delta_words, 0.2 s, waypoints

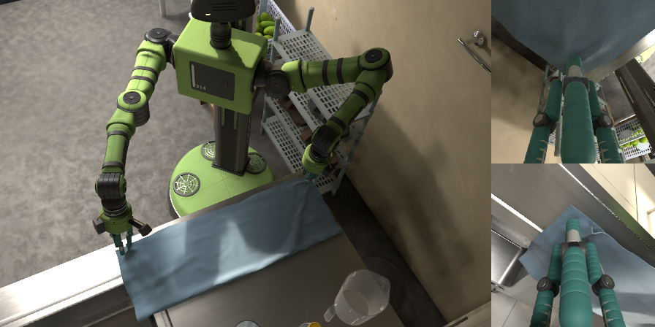R -291 1221 489, 1 94 -33, -10 33 94, 27. L 269 1220 739, -3 100 6, -98 -2 -17, 27. Camera 2169, 4 84 54, 100 -5 0

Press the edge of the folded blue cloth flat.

R left 1 up 37 tipnear 1 ccw 1 tipleft 1 open 25 L right 2 up 39 away 5 ccw 1 open 25
